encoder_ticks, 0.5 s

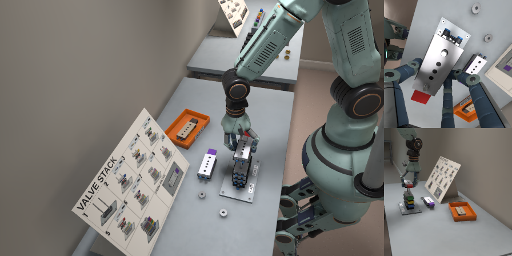R joints -23 12 127 0 36 25, 316 152 156, -5 3 -100, 100 -3 -6, 33, tips 0 -61 145, 6 2 145, -6 3 145. Torso joints 282. Base. Camera 208 827 887, 27 -68 -68, -95 -31 -6
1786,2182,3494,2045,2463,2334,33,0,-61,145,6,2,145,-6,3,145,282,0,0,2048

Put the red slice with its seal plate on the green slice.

1788,2235,3534,2036,2339,2338,18,0,-27,141,-5,-16,132,9,-17,130,282,0,0,2048
